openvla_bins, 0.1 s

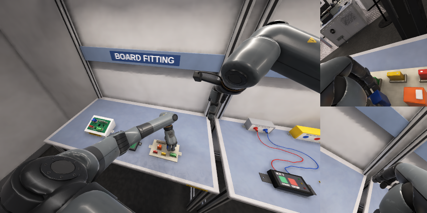R 204 2 417, 0 77 63, 43 -57 70, 96, tips 17 -13 122, 29 106 123, 6 107 125, -18 107 121. L 63 287 760, 1 77 63, -38 -58 72, 19, tips 17 -28 124, 25 -64 125, 6 -63 125, -13 -40 67. Base. Camera 746, 0 -77 -63

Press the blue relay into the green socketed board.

128 128 128 128 128 128 255 128 128 128 128 128 128 128 128 128 128 128 128 128 128 128 128 128 128 6 129 122 126 127 131 126 128 131 126 128 128 127 128 128 128
